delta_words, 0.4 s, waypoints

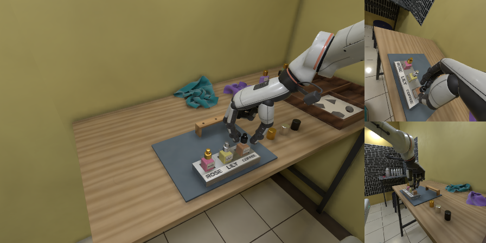R 180 419 503, -1 100 -1, -91 0 41, 28, tips 21 42 177, 33 91 178, 9 91 178, -14 57 94, -30 56 84. Camera 513, -2 58 82, 100 3 0

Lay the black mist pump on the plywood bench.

R right 0 cw 26 close 1t500500500i500501500m500501500r500500500l500500500
